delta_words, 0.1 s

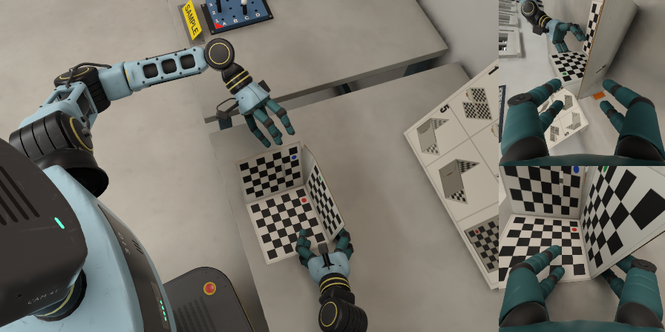R 126 901 240, -5 51 86, 96 -21 19, 58, tips 19 -37 131, 19 37 131, -19 36 131, -19 -35 131. L 30 797 445, 56 50 -66, -32 87 38, 57, tips 18 37 131, 19 -37 131, -19 -37 131, -19 37 131. Base. Camera 938, -4 91 42, 100 4 0

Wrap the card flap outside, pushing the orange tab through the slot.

R right 1 down 8 away 2 tipright 1 close 2t500500500i500498500m500501500r500496501 L right 3 down 4 away 11 tipnear 1 ccw 1 tipleft 3 close 21t500488500i500512500m500512500r500488500 B500500500
